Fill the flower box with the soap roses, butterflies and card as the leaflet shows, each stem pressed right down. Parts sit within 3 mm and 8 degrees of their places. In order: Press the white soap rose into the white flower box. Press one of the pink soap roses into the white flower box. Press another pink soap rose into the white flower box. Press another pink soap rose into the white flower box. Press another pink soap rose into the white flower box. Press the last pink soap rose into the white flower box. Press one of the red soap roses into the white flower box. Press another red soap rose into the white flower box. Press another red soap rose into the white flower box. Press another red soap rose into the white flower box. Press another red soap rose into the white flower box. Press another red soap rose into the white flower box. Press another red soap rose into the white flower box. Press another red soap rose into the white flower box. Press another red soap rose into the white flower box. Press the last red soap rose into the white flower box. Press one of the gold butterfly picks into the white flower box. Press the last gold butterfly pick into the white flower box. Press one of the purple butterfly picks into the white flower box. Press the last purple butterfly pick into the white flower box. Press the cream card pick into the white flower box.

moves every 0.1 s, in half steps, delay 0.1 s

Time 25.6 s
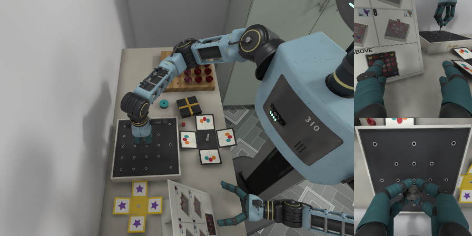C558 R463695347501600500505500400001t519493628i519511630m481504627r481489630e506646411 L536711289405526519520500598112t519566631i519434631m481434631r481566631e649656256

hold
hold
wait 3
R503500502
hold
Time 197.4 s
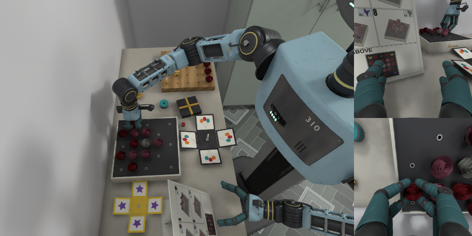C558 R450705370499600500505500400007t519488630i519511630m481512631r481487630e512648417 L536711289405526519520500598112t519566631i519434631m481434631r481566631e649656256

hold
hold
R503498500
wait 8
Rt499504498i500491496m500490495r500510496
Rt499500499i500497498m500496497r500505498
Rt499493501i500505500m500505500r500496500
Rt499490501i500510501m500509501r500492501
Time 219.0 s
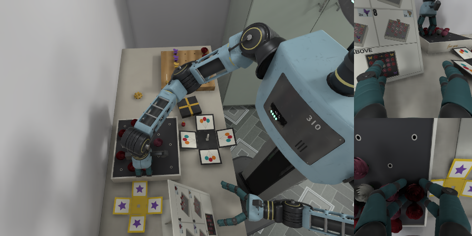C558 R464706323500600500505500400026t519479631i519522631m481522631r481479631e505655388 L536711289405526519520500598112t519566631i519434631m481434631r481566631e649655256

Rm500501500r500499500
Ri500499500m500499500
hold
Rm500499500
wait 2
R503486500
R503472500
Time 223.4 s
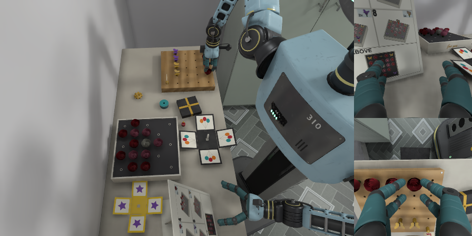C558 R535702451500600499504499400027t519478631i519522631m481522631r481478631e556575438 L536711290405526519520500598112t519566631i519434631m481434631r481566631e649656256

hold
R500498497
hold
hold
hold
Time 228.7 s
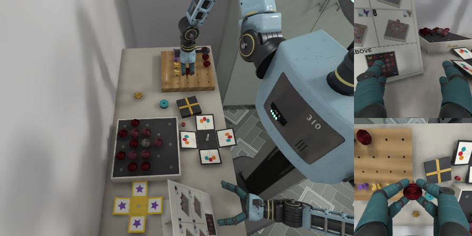C558 R504686426501600501505500400011t519486630i519514630m481513630r481486630e540565429 L536711290405526519520500598112t519566631i519434631m481434631r481566631e649656256

R406500408
R409500405
R414500402
R420500397
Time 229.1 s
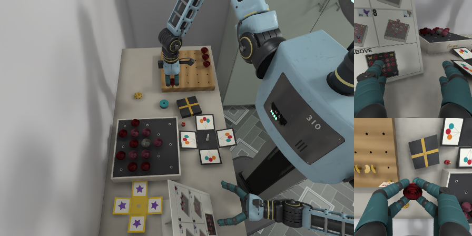C558 R488687410501600500505500400011t519486630i519513630m481513630r481487630e529571430 L536711290405526519520500598112t519566631i519434631m481434631r481566631e649656256

R426502393
R428502390
R431502392e427560474
R434502395t499506498r500507498
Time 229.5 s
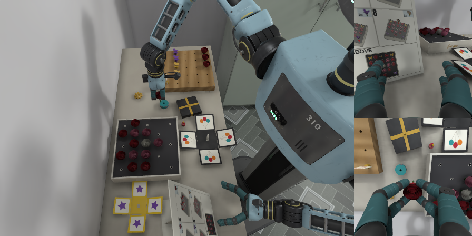C558 R474687392501600501506501400011t519486630i519513630m481513629r481487630e517583430 L536711289405526519520500598112t519566631i519434631m481434631r481566631e649656256

R444512405
R456522416
R472536441
R487542465
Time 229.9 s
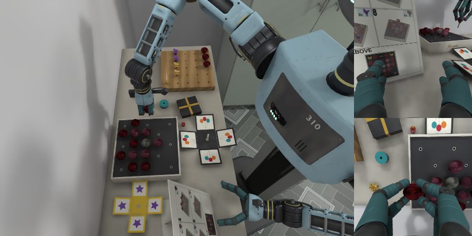C558 R464689375501600501505501400011t519486630i519513629m481513629r481487630e504587419 L536711289405526519520500598112t519566631i519434631m481434631r481566631e649656256

R496538489
R500528500
R502516504
hold
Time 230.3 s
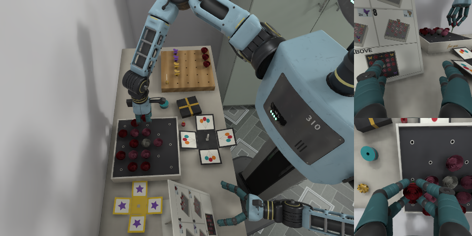C558 R462696371501600500505500400011t519486630i519513629m481513629r481487630e499589413 L536711289405526519520500598112t519566631i519434631m481434631r481566631e649655256

hold
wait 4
R504498501
hold
Rt500506497i500493498m500491496
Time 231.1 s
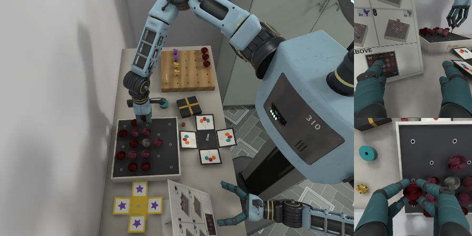C558 R462697371500600500505500400011t519486630i519513629m481513629r481487630e499589413 L536711289405526519520500598112t519566631i519434631m481434631r481566631e649656256

hold
hold
hold
R503500500
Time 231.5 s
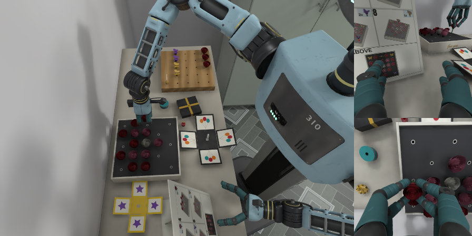C558 R462697372500600500505500400010t519486629i519513630m481513629r481487630e499589414 L536711289405526519520500598112t519566631i519434631m481434631r481566631e649656256

R503504500
R501508498
R501508498
R501506498
R502506501
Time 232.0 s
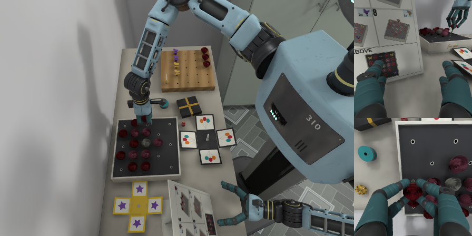C558 R462698371500600500505500400010t519486629i519513630m481513629r481487630e498590413 L536711289405526519520500598112t519566631i519434631m481434631r481566631e649656256

R502506501
R502508501
R502512501
R499516502
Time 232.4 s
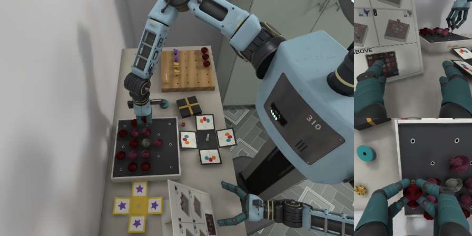C558 R462699372500600500505500400010t519487629i519513630m481512629r481488630e498591412 L536711289405526519520500598112t519566631i519434631m481434631r481566631e649656256

R500514500
R502512501
R503510502
R502510501
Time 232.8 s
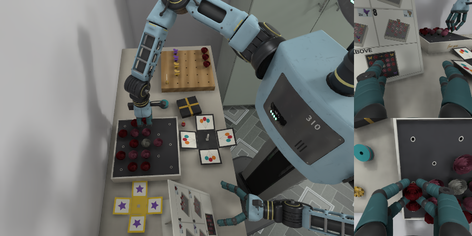C558 R462702372500600500505500400010t519487629i519513630m481512629r481488630e497592411 L536711289405526519520500598112t519566631i519434631m481434631r481566631e649656256

R502512501
R502514501
R502512501
R500510503
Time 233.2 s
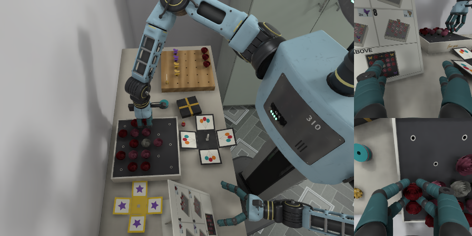C558 R462704372500600500505500400010t519487629i519513630m481512629r481488630e496593411 L536711289405526519520500598112t519566631i519434631m481434631r481566631e649656256

R502508504
R502508504
R500510503
R500510503i501492497m501491497r501505498
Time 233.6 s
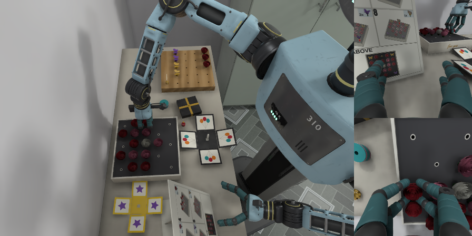C558 R462705371500600500505500400010t519487629i519514630m481512629r481488630e495594410 L536711289405526519520500598112t519566631i519434631m481434631r481566631e649656256

R500510503
R500500503
hold
hold
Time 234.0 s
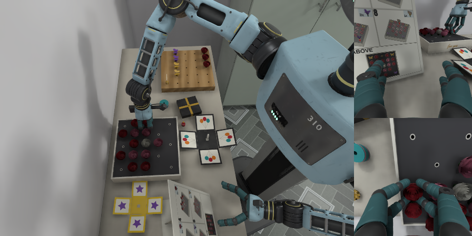C558 R462706371500600500505500400010t519487629i519513630m481512629r481489629e495594410 L536711289405526519520500598112t519566631i519434631m481434631r481566631e648656256

Rt499504499i501492497m501491497r501504498
Ri501492497m501491497r501504499
Ri501492497m501491497r501504499
R502500501i501492497m501491497r501504499
Ri501492497m501491496r501504498
Ri501492497m501491496r501504498
Ri501492497m501491496r501504498
Ri501493497m501492497r501503498
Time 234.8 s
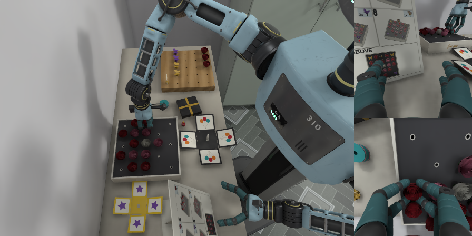C558 R462706371500600500505500400010t519487629i519513630m481512629r481488629e495594410 L536711289405526519520500598112t519566631i519434631m481434631r481566631e649656256

Rt500502500i501497499m501497499r501502500
Rt500499500i500501500m500501500r500499500
Rt500497500i500503500m500503500r500498500
Rt500495500i500504500m500504500r500495500
hold
Rt500499500i500502500m500502500
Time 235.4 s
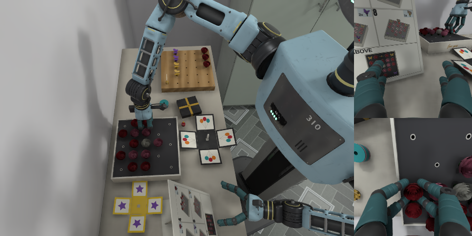C558 R462706372500600500505500400016t519484629i519517630m481515629r481486629e495594410 L536711289405526519520500598112t519566631i519434631m481434631r481566631e649656256

Rr500499500
hold
Rt500499500i500502500m500502500r500497500
Rt500497501i500502501m500503501r500496501
Rt499496501i500503500m500504501r500496501
Ri500502500m500503501r500497501
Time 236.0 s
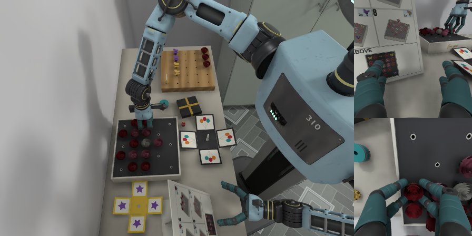C558 R462706372500600500505500400022t519481630i519520630m481518629r481482630e495594410 L536711289405526519520500598112t519566631i519434631m481434631r481566631e649656256

Ri500502501
Rt500499501i500501501m500502501
R502488501
R500476503r500499500
R502458504
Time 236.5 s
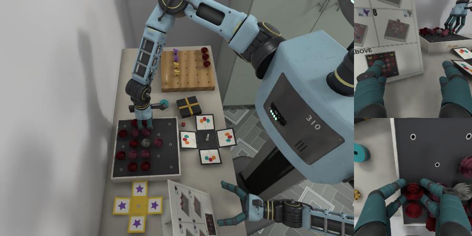C558 R462705372500600500505500400028t518478631i519522631m481522631r481479631e495593410 L536711289405526519520500598112t519566631i519434631m481434631r481566631e649656256

R505444506
R522442524
R544450548
R563466573
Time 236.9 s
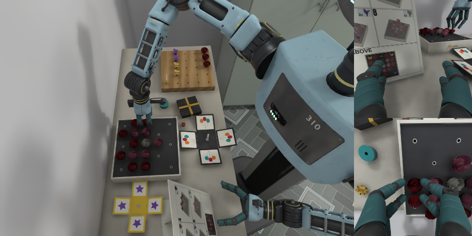C558 R463696374500600500505500400028t519478631i519522631m481522631r481478631e502588418 L536711289405526519520500598112t519566631i519434631m481434631r481566631e649656256

R570482586
R575494590e579490568
R575502590
R578504592
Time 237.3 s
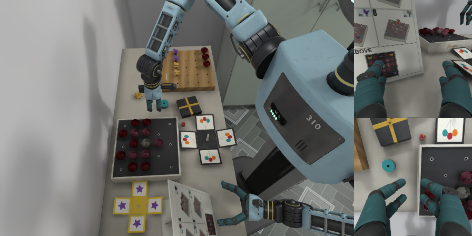C558 R475693389499600499505499400028t519478631i519522631m481522631r481478631e516586431 L536711290405526519520500598112t519566631i519434631m481434631r481566631e648655255

R580504596503500500500
R582500597
R580496596
R578496595
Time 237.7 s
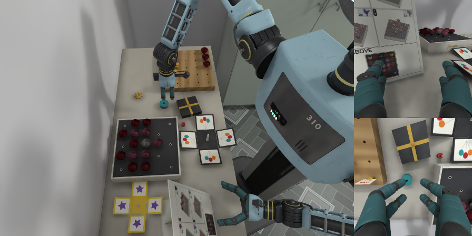C558 R486693403499600499506499400028t519478631i519522631m481522631r481478631e523577431 L536711289405526519520500598112t519566631i519434631m481434631r481566631e648655255

R578498595
R578500595
R579500598
R579500598
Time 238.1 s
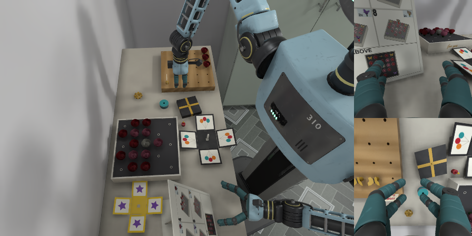C558 R500693420499600499505499400028t519478631i519522631m481522631r481478631e532569430 L536711290405526519520500598112t519566631i519434631m481434631r481566631e648655255

R577500597
R574502591
R572506590
R574506591e575518520
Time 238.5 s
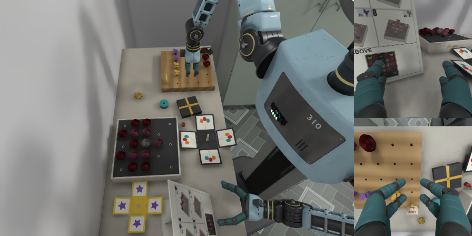C558 R513694437499600499505499400028t519478631i519522631m481522631r481478631e543568433 L536711290405526519520500598112t519566631i519434631m481434631r481566631e648655255

R575506593
R573508589
R568514582
R556524565
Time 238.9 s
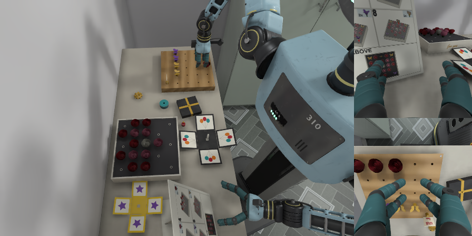C558 R527695455499600499505499400028t519478631i519522631m481522631r481478631e559574437 L536711290405526519520500598112t519566631i519434631m481434631r481566631e649656256

R542532547
R527534528
R510532513
R502520504
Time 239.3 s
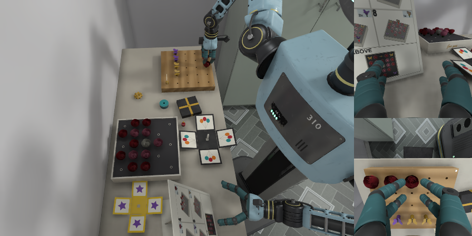C558 R534700463499600499505499400028t519478631i519522631m481522631r481478631e562578440 L536711290405526519520500598112t519566631i519434631m481434631r481566631e649656256

R500510500
hold
hold
hold
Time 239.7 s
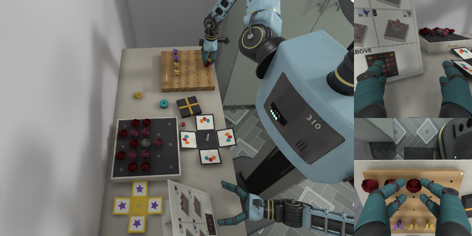C558 R534703464500600500505500400028t519478631i519522631m481522631r481478631e560580441 L536711290405526519520500598112t519566631i519434631m481434631r481566631e649656256

hold
hold
hold
R498498496
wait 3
R500500497
R498504496
R498510496e501510506
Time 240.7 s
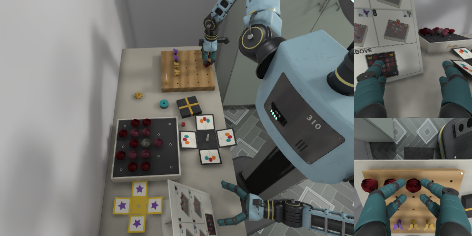C558 R534703464500600500505500400028t519478631i519522631m481522631r481478631e560580441 L536711290405526519520500598112t519566631i519434631m481434631r481566631e649656256

R500512497
R500512497
R500512500
R498512499
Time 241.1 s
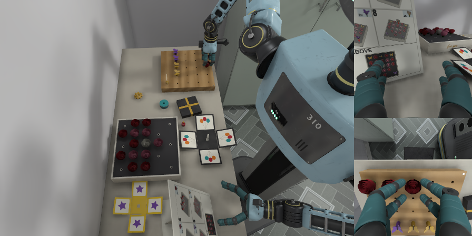C558 R534705464500600500505500400028t519478631i519522631m481522631r481478631e560582442 L536711290405526519520500598112t519566631i519434631m481434631r481566631e648655256

R498512499
R500512497
R500512497
R500512497
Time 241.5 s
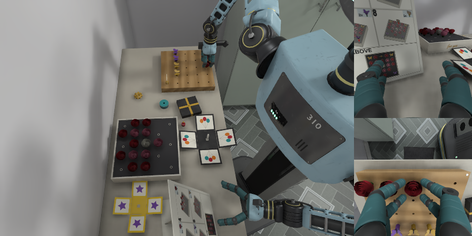C558 R534708464500600500505500400028t519478631i519522631m481522631r481478631e558584443 L536711290405526519520500598112t519566631i519434631m481434631r481566631e648655256

R500510497
hold
hold
hold
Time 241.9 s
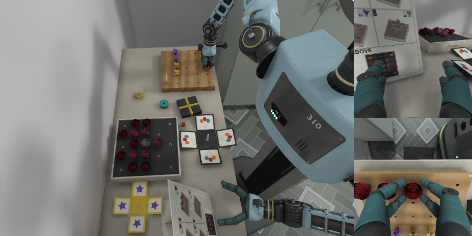C558 R534710464500600500505500400028t519478631i519522631m481522631r481478631e558585443 L536711290405526519520500598112t519566631i519434631m481434631r481566631e648655256

Rt500504500i500496500m500496500r500503500
Rt500507500i500494500m500494500r500506501
Rt500504499i500493498m500494498r500506499
Rt500506500i500494500m500495500r500505500
Rt500505500i500495500m500496500r500505500
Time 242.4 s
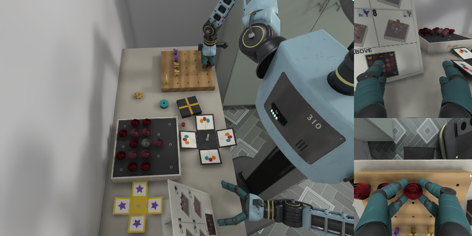C558 R534710464500600500505500400017t519483631i519517631m481517631r481482631e557585443 L536711290405526519520500598112t519566631i519434631m481434631r481566631e648655256

hold
Rt500501499i500498499m500498499r500502499
Rt500504498i500492497m500493497r500506497
Rt500507497i500488495m500488495r500511495
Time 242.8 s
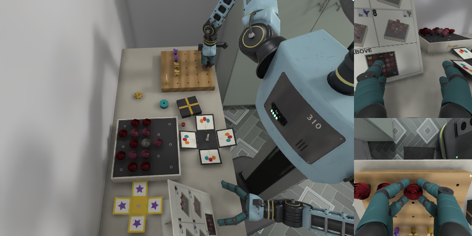C558 R534710464500600500505500400012t519486631i519515631m481516631r481485631e557585443 L536711290405526519520500598112t519566631i519434631m481434631r481566631e648655256

Rt500507497i500488495m500488495r500511495
Rt500505498i500491496m500491497r500509497
Rt500502499i500495498m500495498r500506498
Ri500495498
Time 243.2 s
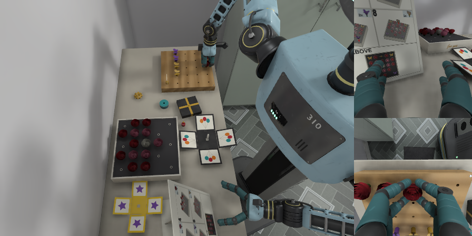C558 R534710464500600500505500400005t519490629i519511630m481512629r481487630e557585443 L536711290405526519520500598112t519566631i519434631m481434631r481566631e648655256

hold
hold
R500488497
R500476497
R498460499
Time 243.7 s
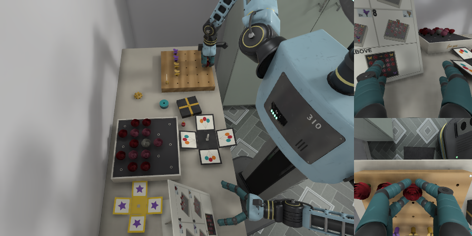C558 R534709464500600500505500400006t519490630i519512630m481512629r481486630e558585443 L536711290405526519520500598112t519566631i519434631m481434631r481566631e648655256

R498446499
R495432494
R489422484t500503499i500493497m500495498r500508497
R468418463i500492497m500493498r500509497e515442464
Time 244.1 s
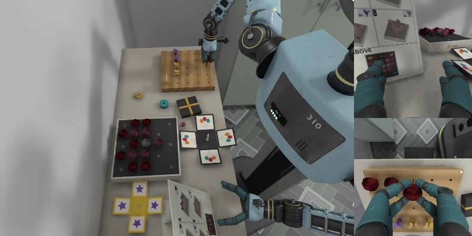C558 R533701464500600500505500400006t519490630i519512630m481512629r481486630e561578440 L536711290405526519520500598112t519566631i519434631m481434631r481566631e648655256

R445424443t499504498i500491496m500492497r500511496
R429446421
R421470409
R414486402r500510496e434478485
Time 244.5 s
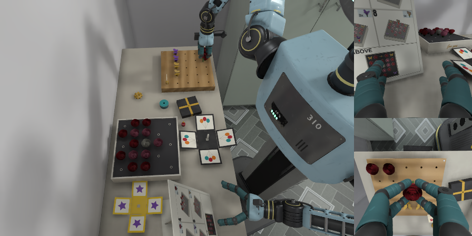C558 R526688456500600501505501400005t519490629i519511630m481511629r481487630e560568434 L537711290405526519520500598112t519566631i519434631m481434631r481566631e649656256

R411494399
R410496396
R414498394e425498486
R420502391
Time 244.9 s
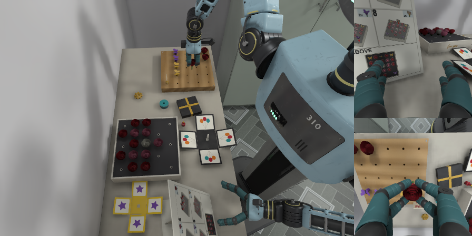C558 R511686439500600501505501400004t519490629i519511629m481511629r481487630e547564430 L536711290405526519520500598112t519566631i519434631m481434631r481566631e649656256

R425504387
R429504385
R431502382
R440500381e437518484
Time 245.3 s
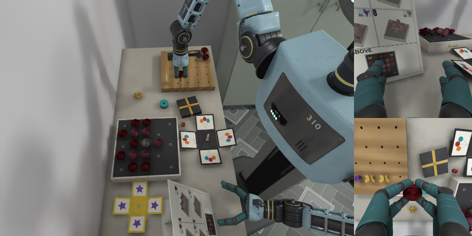C558 R495686418500600501505501400004t519490629i519511629m481511629r481487630e530565426 L536711290405526519520500598112t519566631i519434631m481434631r481566631e649656256

R451500380
R458502377
R463504374
R466504373
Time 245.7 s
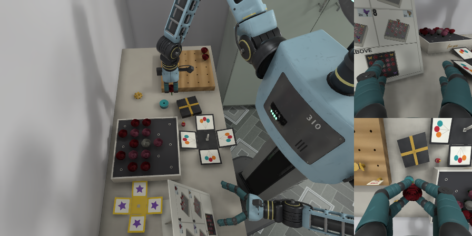C558 R488686400500600501505501400004t519490629i519511629m481511629r481487630e522568423 L536711290405526519520500598112t519566631i519434631m481434631r481566631e648655256

R469502373
R471500373e432520441
R478500370e435524437
R481500367497500500500e439538448
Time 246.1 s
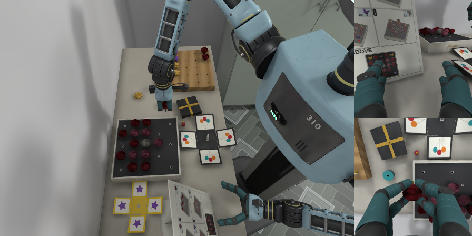C558 R482687378500600501505501400004t519490629i519511629m481510629r481487630e510572415 L536711290405526519520500598112t519566631i519434631m481434631r481566631e648655256

R479500369e442544448
R481500373e445544443
R483504377e450540434
R487512389
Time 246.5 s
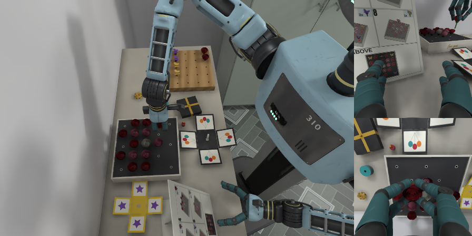C558 R478687356500600502506502400004t519491629i519511629m481510629r481487630e499578404 L536711289405526519520500598112t519566631i519434631m481434631r481566631e649655256

R489524406e463540434
R491534436e471546455
R494542462
R496538482
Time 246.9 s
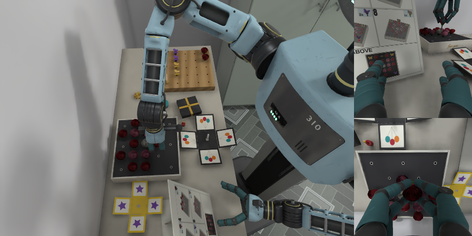C558 R476692338501600501506501400004t519491629i519511629m481510629r481487630e491587391 L536711289405526519520500598112t519566631i519434631m481434631r481566631e649656256

R499528492
R501516496
Rt500501500i500496499m500497499r500506498
hold
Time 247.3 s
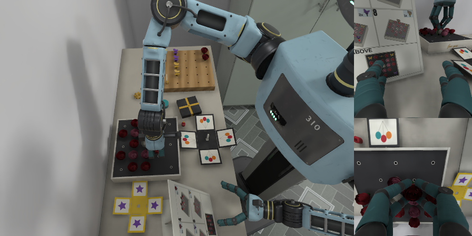C558 R476697336500600500505500400004t519491629i519511629m481510629r481487630e490589389 L536711289405526519520500598112t519566631i519434631m481434631r481566631e649656256

hold
hold
hold
R503498502
R502498504
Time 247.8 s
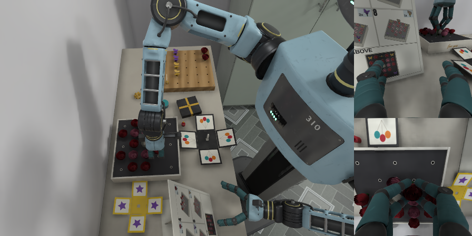C558 R476697336500600500505500400004t519490629i519511630m481511629r481487630e490589389 L536711289405526519520500598112t519566631i519434631m481434631r481566631e649656256

hold
hold
R502500501
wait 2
R502488501
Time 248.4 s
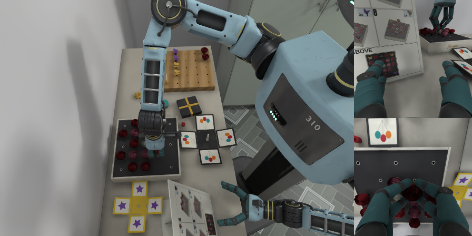C558 R476697336500600500505500400004t519490629i519511630m481511629r481487630e490589389 L536711289405526519520500598112t519566631i519434631m481434631r481566631e649656256

R502476501
R500462503
R501456506
R499456517
